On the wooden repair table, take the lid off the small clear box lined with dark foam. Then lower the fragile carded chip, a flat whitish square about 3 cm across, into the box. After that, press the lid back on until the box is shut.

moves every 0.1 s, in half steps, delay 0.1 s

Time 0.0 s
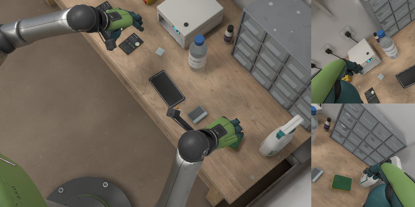C569 R527764321499600500579501562096t515488623i521606624m504606625r487607622l472604602e483774250 L460761402499600500421499438096t515512623i521394624m504394625r487393622l472396602e365750396

hold
Rm500498500
Ri498500500m500481499r500489501l500498501
Ri496500500m500456485r500458494l502476507
Ri495500500m502446462r502437467l506446496
Rm502461457r503452448l507440467
Ri498500500m502484471l505464455
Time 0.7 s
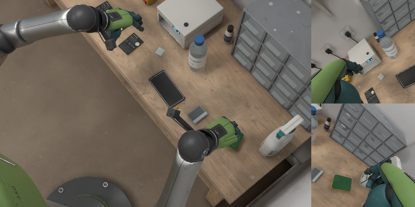C569 R527764321500600500579501562075t515488623i516605624m505551597r489548600l476560604e483774250 L460761402499600500421499438096t515512623i521394624m504394625r487393622l472396602e365750396

Rl501491467
Rm500499494l500501486
Rm500500495r500500498l500501496
Rr500500496l500501497 Lm500502500
Li498500500m500519499r500511501l500502501
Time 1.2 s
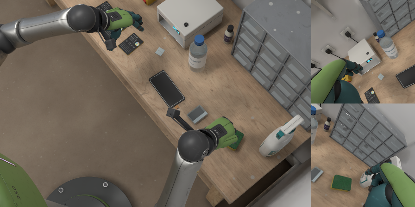C569 R527764321500600500578501562072t515488623i515606624m506543575r490540569l479539561e483774250 L460761402499600500421499438096t515512623i521394624m504394625r487393622l472396602e365750396

Li496500500m500544485r500542494l502524507
Li495500500m501554462r502563467l506554496
Lm502539457r503549448l507560467
Li498500500m502516471l505536455
Lm501503489l501509467
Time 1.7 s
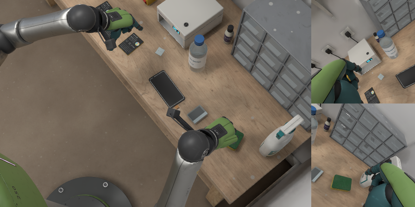C569 R527764321500600500578501562072t515488623i515606624m506543574r490540567l478539560e483774250 L460761402499600500421499438072t515512623i516396624m505455584r490460579l478460584e365750396

Lm500501494r500500496l500499486
Li500501500m500500495r500499495l500499495
R497514512500490500500t500506502i500495502 L508506488504508500500t500494502i500506502l500499497
R493536534500474500500t500511502i500489502 L522518470513522499500t500489501i500511501
R489560553500460500500t500511501i500489501 L535530451521534497500t500489501i500515501
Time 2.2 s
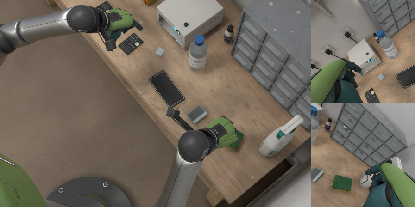C569 R527766323500600500575501566067t515491624i515602625m506543574r490540567l478539560e482775250 L461762400499600502419501442067t515509624i515399625m506456574r490460566l478461560e365751396

R485578568500446500500t500510499i500488496 L544540436527544497500t500489500i500511500
R484582571500440500500t500508495i500490491 L547544430529550496500t500491500i500503500
R485576568502438499500t500510490i500488484 L550544427529552496500t500496500i500503500
R486566561502438499500t501512483i501489486 L548544428530552498500i500501500
R486560552502438499500t500510487i501490492e516478515 L548546428529552496500t500493500i500509500m500500499r500500499l501500499
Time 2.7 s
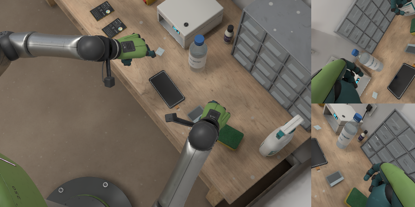C569 R523785339500600499537501593040t515508620i515582616m506543574r490540567l478539560e481776252 L472772385508597524403513479046t515495625i515412626m506456574r490460566l478461560e368756393

R488556547502436499500t501511492i501495498e523470516 L549548429531552495500t500498500i500501500m500500501r499500500l501500500
R491548539503438501500t500508498i500496500 L547548430531552495500t500495500i500505500m500500499r500500499
R491544537503438501500t500504499i500497500 L548550432529552496500t500502500i500496500m500500501r500500501
R490542535502438499500 L546552433529550496500
R490538531502444499500t500501500i500499500 L548558432529552496500
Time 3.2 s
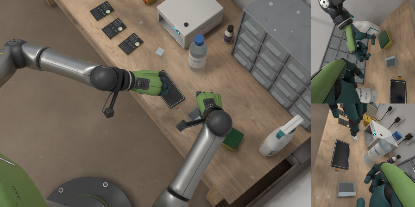C569 R520801353500600499472501596019t516523607i517571608m506543574r490540567l478539560e485765264 L488786364531585543408514538040t515491625i515415626m506456574r490460566l479461560e376761388

R492532526502452499500t501500500 L546564433529552496500
R496524520500464500500t500500499i500497499r500500499l501500499 L543566439527546497500e536498488
R495516513500474500500t500501500i500499500l501500500 L535560451521538497500e534494489
R497510508500484500500t500501500 L528548465514530498500
Ri500501500 L520534476511522500500
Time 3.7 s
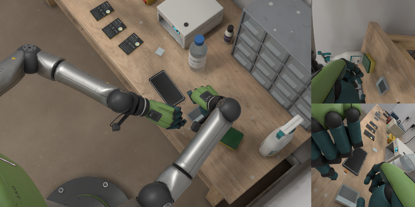C569 R518808358500600500440500580018t517523606i517569608m506543574r490540566l479539559e485753277 L499803347552573544433503574043t515493625i515413626m506456575r490460566l479461560e386761384

Ri500501500 L510520484506512499500
hold
hold
L501502502500500500500
R504500500 L509514505
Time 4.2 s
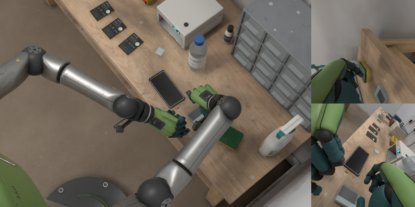C569 R519808358500600500439500579017t517524606i517570608m506543574r490540566l479539560e485753277 L501806345556571543439500579043t515493625i515413626m506456575r490460566l479461560e387761383

R507498501 L518530510
R508498503 L527544516
R508498503 L534552522
R508498503 L538546527
L540536530
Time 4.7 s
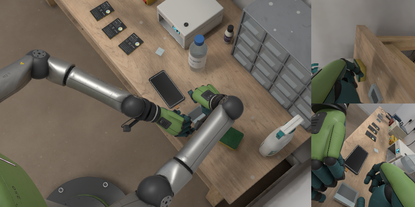C569 R521807359500600500439500579017t517524606i517570608m506543574r490540566l479539560e485749279 L508817349556571543439500579043t515493625i515413626m506456575r490460566l479461560e393762379

R502500499 L534526526
L526518519
L515514513
L510510507
hold
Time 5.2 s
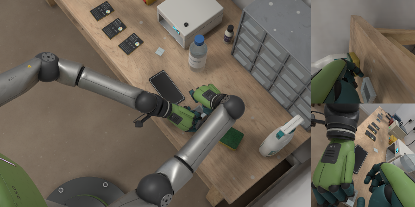C569 R521807359500600500439500579017t517524606i517570608m506543574r490540566l479539560e485749279 L516823354556571543439500579043t515493625i515413626m506456575r490460566l479461560e399760376

hold
Lt501495500i500505500m500500498r500500499l500500499
Lt501490500i501509500m500500497r500500497l500500497
Lt501486499i501513499m500500497
L498500501t502479497i502520497m500500497r500500497l501500497
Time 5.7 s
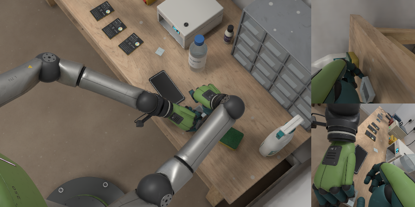C569 R521807359500600500439500579017t517524606i517570608m506543574r490540566l479539560e485749279 L516823354556571543439500579031t514485624i515421625m506456572r490460564l479461557e399760376

L498498501t502479496i502521496m500500497r500500497
Lt502480496i502520496m500500497r500500497l501499498
Li502520496m500500497r500500497l500500498
Lt502480496m500500497r500500497l500500498
Lt502479495m500500497l500500498
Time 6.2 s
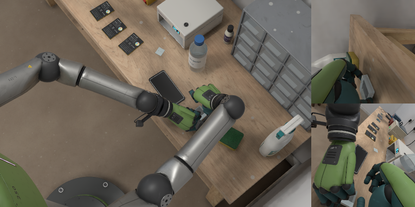C569 R521807359500600500439500579017t517524606i517570608m506543574r490540566l479539560e485749279 L516822354556571543439500579024t515480624i516426625m506456568r490460560l479460554e399760376

Lm500500497r500499498l500499498
hold
R500502500500498500500 Lm500499498r500499498l500499499
R498506495500496500500 L496500495
R493510490500494500500 L489500490
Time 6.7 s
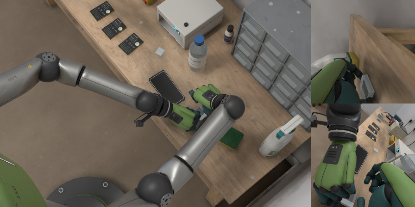C569 R521808358500600500438500578017t517524606i517570608m506543574r490540566l479539560e485749279 L515822354556571543439500579024t515480624i516426625m506455563r490459557l478459552e399760376

R488520483500494500500 L480500485r499498499l500499499
R482528484 L477500484
R482532484 L478500481
R484532485 L479502483
R489530490 L484500490
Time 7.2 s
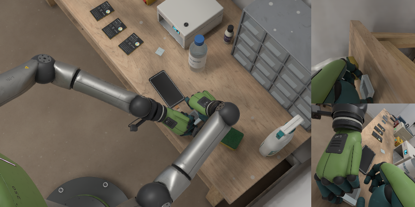C569 R516815354500600500436500577017t517524606i517570608m506543574r490540566l479539560e484759273 L510822349556571543439500579024t515480624i516426625m506455563r490458556l478458551e393764377

R490528493 L490500493
R494524496
R497520499
R500516500 L499504498
R500514500 L499508498
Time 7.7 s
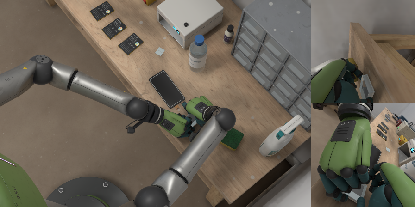C569 R515821353500600500436500577017t517524606i517570608m506543574r490540566l479539560e482761273 L508822349556571543439500579024t515480624i516426625m506455563r490458556l478458551e392765377

R500512500 L500510500
R501510502 L500512500
hold
hold
Rt500497500i499504501
R501500502t498492501i498510501
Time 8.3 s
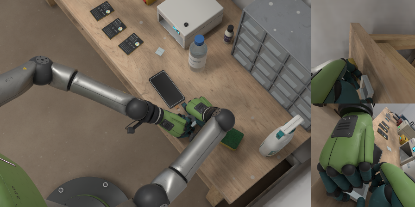C569 R515823353500600500436500577017t517524606i517570607m506543574r490540566l479539560e482760274 L508823348557570543439501579025t514480624i515426625m506455563r490458556l478458551e392766377

Rt499492501i498512501
Ri499510500
R500502500i500502499
Ri500498500
R502502499i500497500
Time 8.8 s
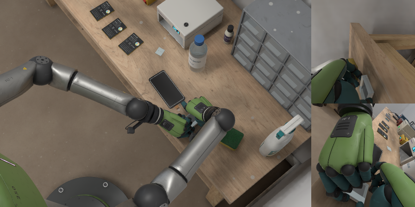C569 R515823354500600500436500577032t516516607i516581607m506543574r490540566l479539560e482760274 L508823348557570543439501579025t514480624i515426625m506455563r490458556l478458551e392766377

hold
Ri500499500
hold
R501502502
hold
hold
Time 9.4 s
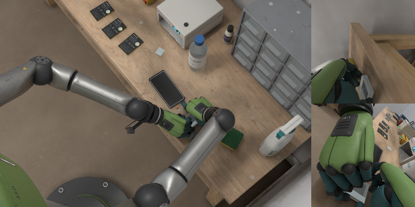C569 R515823354500600500436500577030t516515607i516579608m506543574r490540566l479539560e482760274 L508823348557570543439501579025t514480624i515426625m506455563r490458556l478458551e392766377

hold
R500502500t501504499i501495500
hold
Rt501504499i501495500
Rt500504500i500495500
Rt500501500i500499500
Ri500497499l500500499
Rt500504499i501495498m500500497r500500498l500500498
Rt500507498i501493497r500500497l500500497
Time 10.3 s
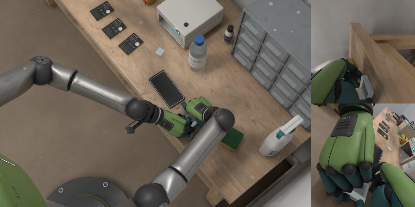C569 R515823354500600500436500577024t517519607i516574608m506543574r490540566l479539559e482760274 L508823348557570543439501579025t514480624i515426625m506455563r490458556l478458551e392766377

Rm500500497r500500497
Ri501492497m500500497r500500497l501500498
Rm500500497r500500497l501501498
Rm500500497r500500497l500501498
Rm500500497r500500497l500500498
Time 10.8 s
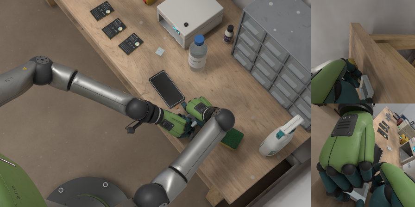C569 R515823354500600500436500577024t517519607i516574608m506543568r490540560l479540555e482760274 L508823348557570543439501579025t514480624i515426625m506455563r490458556l478458551e392766377

R502500499m500500497r500501497l500500498
R502498499
R500494500m500501497l500501498
R500494500r499501499
R501494502
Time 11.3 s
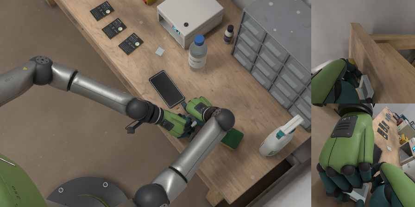C569 R515823353500600500436500577025t517519607i516574608m506544563r490541557l479541552e482760274 L508823348557570543439501579025t513480624i515426625m506455563r490458556l478458551e392766377

R501492502
R501490502i501492498r500501499l500501499
R500492500
R500494500
R500496500m500501500r500502499
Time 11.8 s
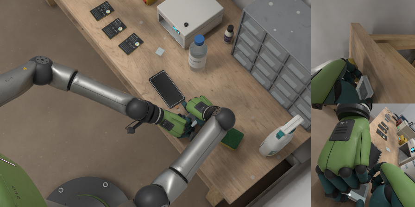C569 R515821353500600500436500577025t517519607i516574608m506544563r490542556l478542551e482761273 L508823348557570543439501579025t514480624i515426625m506455563r490458556l478458551e392766377

R501496502
hold
hold
R500496500t499506498i501493497 L500508500t504484497i502516497r500499500
R500492500i501494498 L500506500t504486498i502513498
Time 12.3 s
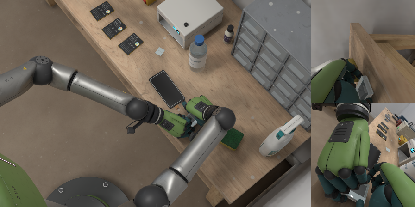C569 R515820353500600500436500577025t517519607i516574608m506545563r490543555l478542551e482760273 L508823348557570543439501579025t514480624i515426625m506455563r490457556l478458551e392766377

R503492501t499505498 L500502500t503489498i501511498
R503492501 L498500501t503490499i501509499
Ri501495498 L498500501t503491499i501508499
Rt499504499 Lt503492499
Rr500500501 Lt503493499i501508499
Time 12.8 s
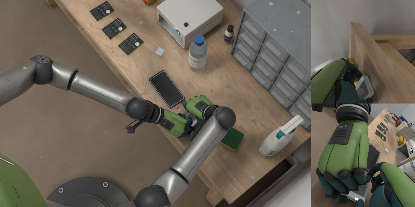C569 R515819354500600500436500577025t517519607i517574608m506545563r490543555l478542551e483761273 L509822349556571543439500579025t514480624i515425625m506455563r490457556l478458551e392765377

Rl500500501 Li501507499
Rr500499501 Lt502495499i501505499
Lt500498500i500502500
L499500498t500501500i500499500
Lt500501500
Rm500499501l501499500 Lt500502500i500499500
Lt501503500i500498500
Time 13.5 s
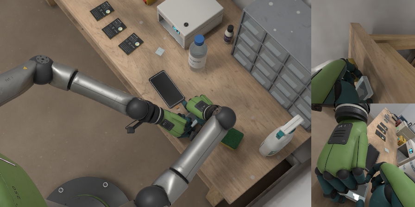C569 R515819354500600500436500577025t516519607i517574608m506545563r490543557l478542552e483761273 L508822348556571543439500579028t513482624i515423625m506455563r490457556l478458551e392765377

Lt501506500i500495500m500500502r500501501l500501501
Lt501507500i500494500m500501505r500500503
Lm500500506r500501504l501502505
Lm500500506r500501503l501501503
Lm500500505r500502506l501501505
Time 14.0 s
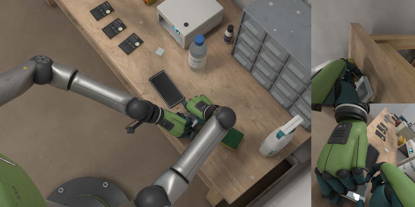C569 R515819354500600500436500577025t516519607i517574608m506544564r490542557l478541552e483761273 L508822348556571543439500579038t514489624i514417625m506456568r490457559l478459553e392765377

R498506501 Lm500501504l500501504
R498510501 Lr500501504l500501504
R500512500 Lr500500502
R502514499t501504499 Lm500500501
R500512500
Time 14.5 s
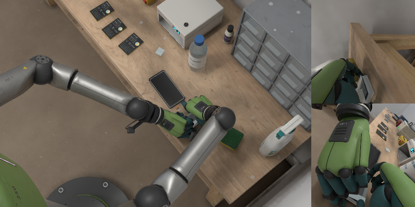C569 R515821354500600500436500577024t516520607i517573607m506544564r490542557l478541552e482760274 L508822348556571543439500579039t515490624i514416625m506457574r490460565l478461559e392765377

R500510500
R500508500
hold
R500504500
hold
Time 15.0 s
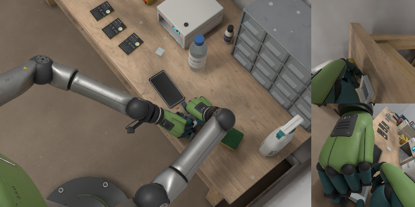C569 R515823354500600500436500577024t516520607i517573607m506544564r490542557l478541552e482760274 L508822348556571543439500579039t515490624i514416625m506457574r490459566l478461559e392765377

hold
hold
R500500500 L497498497t501503500i501497500
R500498500 L490496493
R500494500 L480492485i500498500
R500492500 L470488476t500501500
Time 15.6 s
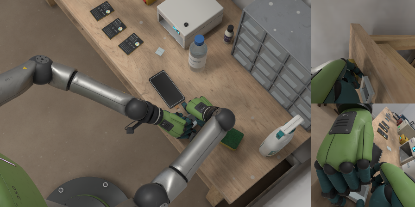C569 R515823354500600500436500577024t516520607i517573607m506544564r490542557l478541552e482760274 L507822348556571543439500579042t515492624i515414625m506457574r490459566l478461559e391766377

R500492500 L460478470
R500490500 L456466465
R500486500 L462448469
R500486500 L471438476
R502488499 L486444489
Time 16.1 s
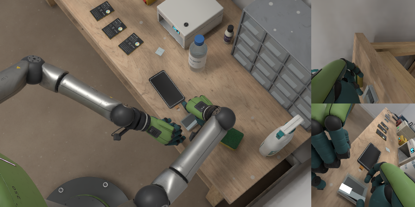C569 R515820354500600500436500577024t516520607i517573607m506544564r490542557l478541552e483761273 L496812339556571543439500579043t515493624i515414625m506457574r490459566l478461559e383768380

R500492500 L496464495
R500496500 L500482500
R500498500
hold
hold
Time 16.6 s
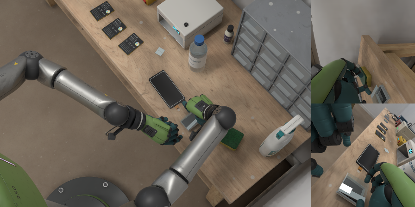C569 R515818353500600500436500577024t516520607i517573607m506544564r490542557l478541552e483761273 L495805338556571543439500579043t515493624i515414625m506457574r490459566l478461559e383766381

Li500499500
Lt500504501i500494501
Lt500511501i500487500
Lt500516499i501485498
Lt500514498i501488498
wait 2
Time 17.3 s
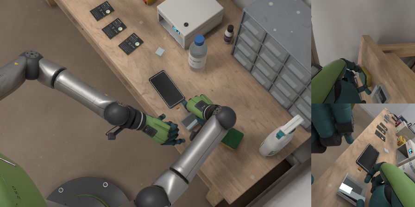C569 R515818354500600500436500577024t516520607i517573607m506544564r490542557l478541552e483761273 L495805338556571543439500579070t515511623i516395624m506457574r490459566l478461559e383766381

hold
hold
R500472500 L497496523493486499500t500492502i499510502
R502444495 L495492548484470498500t500486502i499516502
R514432472 L492488570478458499500t500485499i500516496
R530434445500500500500 L491486581475450498500t500490496i500512491
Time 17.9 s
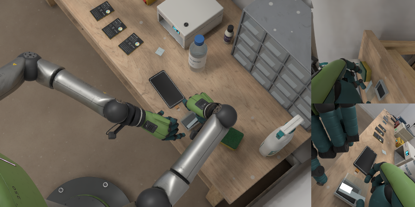C569 R516810353500600500436500577023t516520607i517573607m506544564r490542557l478541552e485761268 L494804345549574545428506569055t515501625i515408625m506457574r490459566l478461559e379769381

R540454423 L491486586473446499500t500492491i501511484
R544474412 L492486589473444499500t501489484i501510487e486514493
R542484419 L492490589473444499500t501490486i501503492
R534488434 L490494590473444499500t500495492i500502498
R524490452 L491500592472444497500t500497497
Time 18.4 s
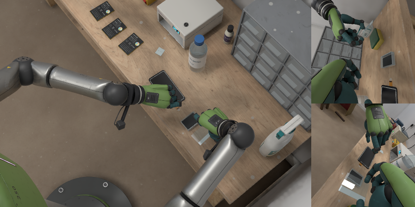C569 R526800332500600500436500577023t516520607i517573607m506544564r490542557l478541552e491764253 L491801370526586544404519520030t516484608i516423607m506457574r490459566l478461559e375773378

R516494468 L492506589472446497500t499499501i500504500m500500499
R510498482 L491512592473444499500t500498500i500501500m500499500
L490518590473444499500m500499500
L490522590473446499500i500499500m500500501
L489528593473446499500
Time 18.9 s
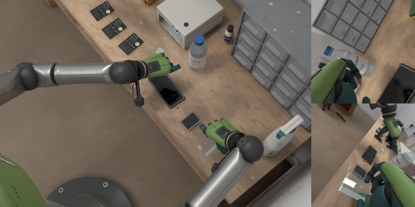C569 R529799326500600500436500577023t516520607i517573607m506544564r490542557l478541552e492764250 L489804394508596528408518464026t516482607i516425608m506456574r490459566l478461559e379775375

L489530593473446499500e531490497
L490530588475446498500e535484500
L491528577478452499500
L492522561482464499500
L495516546487472499500
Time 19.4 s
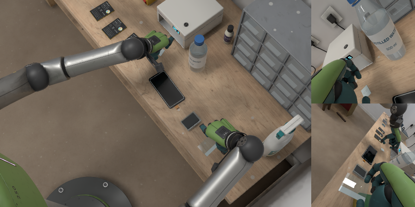C569 R529799326500600500436500577023t516520607i517573607m506544564r490542557l478541552e492764250 L486812417500600505437504423026t516481607i516425608m506456575r490459566l478461559e388771374

L495510533493480499500
L498506514
L500502504500498500500
hold
hold
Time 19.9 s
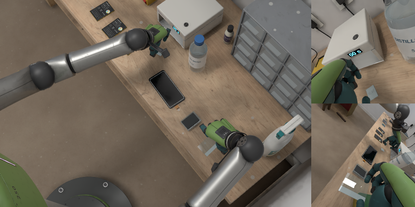C569 R529799326500600500436500577023t516520607i517573607m506544564r490542557l478541552e492764250 L485814422500600500446500416026t516481607i516425608m506456575r490459566l478461559e391770374

L498510501
L497524503
L495534504500498500500
L495538504
L495536502
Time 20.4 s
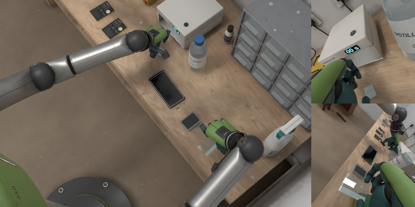C569 R529799326500600500436500577023t516520607i517573607m506544564r490542557l478541552e492764250 L484820423500600500447500415026t516481607i516425608m506456575r490459566l478461559e391771373

L496530502
L500520500
L500514500
L500508500
L500506500
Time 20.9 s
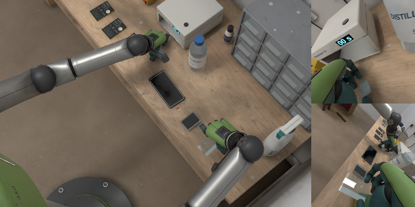C569 R529799326500600500436500577023t516520607i517573607m506544564r490542557l478541552e492764250 L484826424500600500447500415026t516481607i516425608m506456575r490459566l478461559e391772371

hold
L499504498i500499500
hold
Lt500501500
L500504500t500498500i500502501
Lt501496500i501504501
Li501505501
Li501505500
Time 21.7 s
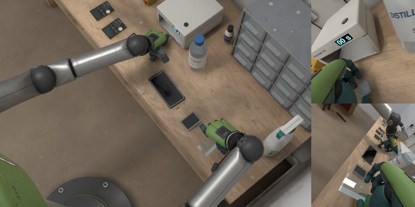C569 R529799326500600500436500577023t516520607i517573607m506544564r490542557l478541552e492764250 L484826424501600500447500415022t517479606i517427607m506456575r490459566l478461559e391772371

Li500505500
Lt500499500i500505500
Lt500497500i500505500
Lt500496500i500504500
L500502500t500496500i500504500
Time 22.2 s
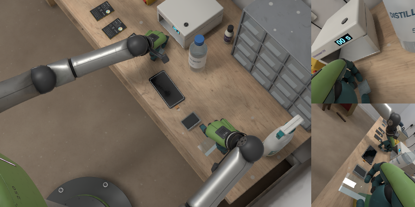C569 R529799326500600500436500577023t516520607i517573607m506544564r490542557l478541552e492764250 L484826423500600500447500415016t517476607i517434608m506456575r490459566l478461559e391772371

L500500500t500499499i500502499m500500499
Lt501497498i501504498m500500497r500500497l501499498
Lt500497498
Lt500496499i501505499m500500497r500500497l501500497
Lm500500497r500500497l500500498
hold
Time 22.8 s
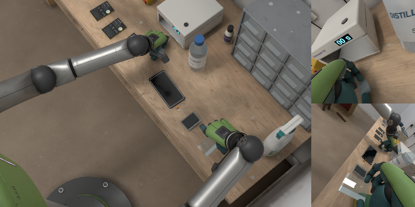C569 R529799326500600500436500577023t516520607i517573607m506544564r490542557l478541552e492764250 L484826423500600500447500415015t518475607i518434608m506456571r490459563l479460557e391772371

Lm500500497r500500497l500500498
hold
Lm500500497r500499498l501499498
L500500500
L500494500m500499498r500499498l500499498
L500488500
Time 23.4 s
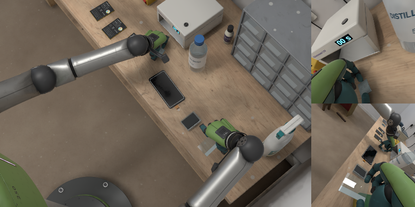C569 R529799326500600500436500577023t516520607i517573607m506544564r490542557l478541552e492764250 L484826423500600500447500415015t518475607i518434608m506456566r490459558l479459553e391772371

L500480500
L500474500
L500462500
L500454496
L501466473500502500500
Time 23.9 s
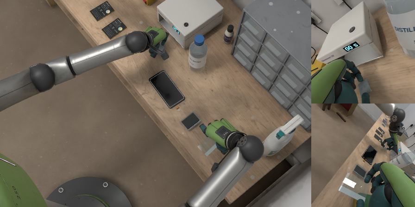C569 R529799326500600500436500577023t516520607i517573607m506544564r490542557l478541552e492764250 L484817423500600500447500415015t518475607i518434609m506455565r490458557l478459552e390771373

L504486446500506500500
L508492415498512501500e483522488
L510492397498514501500
L512492391500514500500
L518492391500514500500
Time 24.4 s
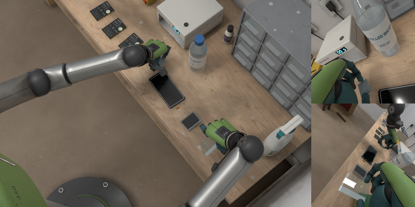C569 R529799326500600500436500577023t516520607i517573607m506544564r490542557l478541552e492764250 L485814403500600500440500420015t518475607i518434609m506455565r490458557l478459552e387776370

L526494394501514502500
L536496396499516503500
L547496400498516501500
L557496404500514500500e547494468
L563498412500514500500
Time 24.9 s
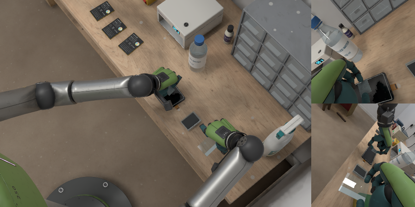C569 R529799326500600500436500577023t516520607i517573607m506544564r490542557l478541552e492764250 L496812371500600500428500430015t518475607i518434609m506455565r490458557l478459552e394779359

L568498417500514500500
L559500427500512500500
L550498440499510498500e541478479
L536500457499508498500e530474499
L523500474500506500500e521476508
